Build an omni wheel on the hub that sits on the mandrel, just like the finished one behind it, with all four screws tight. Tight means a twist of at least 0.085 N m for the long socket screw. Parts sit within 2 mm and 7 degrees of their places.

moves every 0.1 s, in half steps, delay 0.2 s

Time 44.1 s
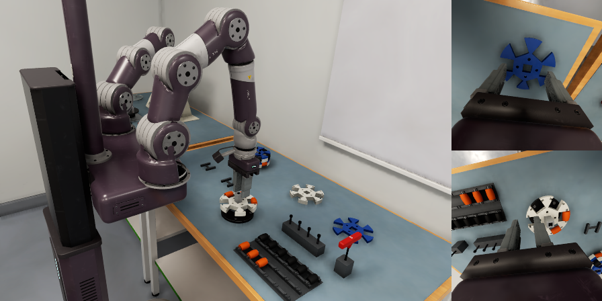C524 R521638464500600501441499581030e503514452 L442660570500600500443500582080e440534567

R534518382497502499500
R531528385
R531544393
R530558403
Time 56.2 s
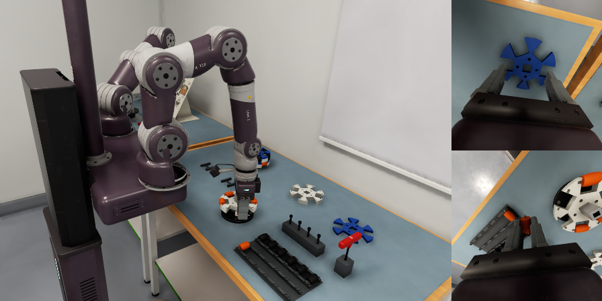C524 R517647460501600498508502600020e498524449 L442660570500600500443500582080e440534567

R475522561504544502500
R487526533504524500500
R495522512503510501500
R496512500
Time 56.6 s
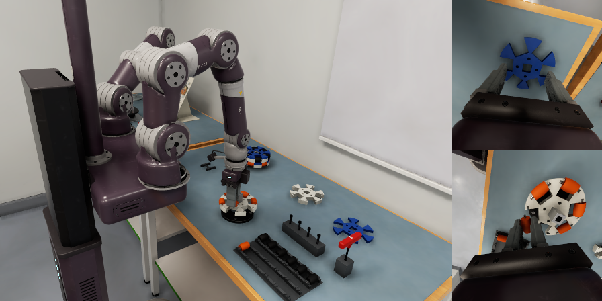C524 R512651474500600499541501591020e496528458 L442660570500600500443500582080e440534567

hold
R499500498502500499500
hold
hold
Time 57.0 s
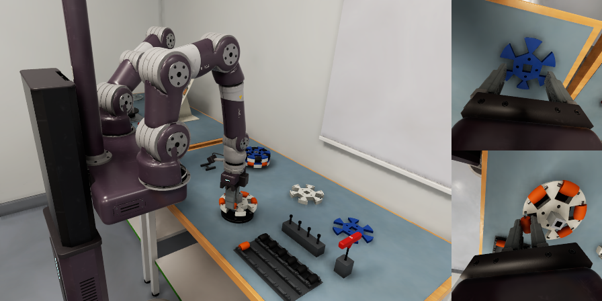C524 R512653474500600500542500591020e497529459 L442660570500600500443500582080e440533567

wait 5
R501502497
R501504497
R499506498
R499508498
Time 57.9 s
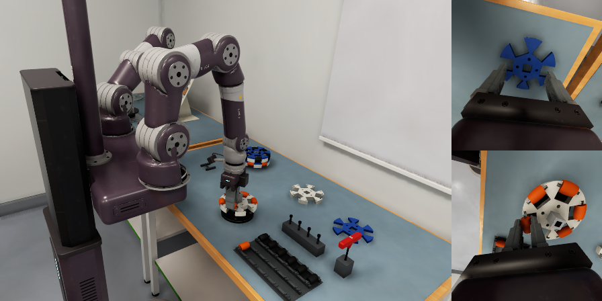C524 R512653474500600500542500591020e497530459 L442660570500600500443500582080e440534567

R499510498
R501512497
R499510498
hold
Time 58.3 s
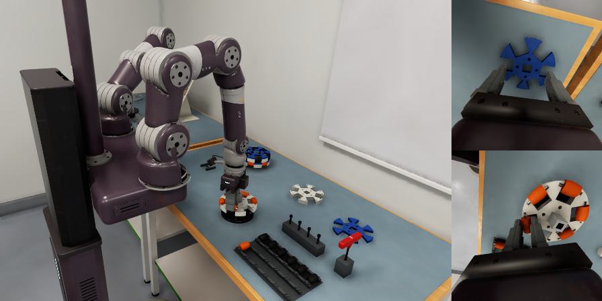C524 R512655474500600500542500591020e498531460 L442660570500600500443500582080e440534567

hold
hold
R501506497
R501512497
R499508498
